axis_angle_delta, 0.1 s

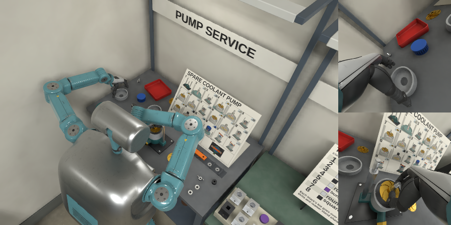R 440 72 110, 7 16 -98, 79 -61 -5, 8, tips 18 30 107, 18 61 108, 6 45 62. L 568 466 51, 0 0 -100, -100 1 0, 96, tips 15 12 123, 24 -105 124, 6 -106 125. Base. Camera -222 -476 1240, 53 37 -76, 60 -80 3

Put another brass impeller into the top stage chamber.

right position: 0.1 -0.1 -1.5; rotation: -0.16 -0.29 -0.94 0.2; gripper: 0.0; thumb: 0.0 0.7 -0.4; index: 0.2 -0.8 -0.5; middle: 0.0 0.0 0.0
left position: 0.0 0.0 0.0; thumb: 0.0 0.0 0.0; index: 0.0 0.0 0.0; middle: 0.0 0.0 0.0
base: 0.0 0.0 0.0
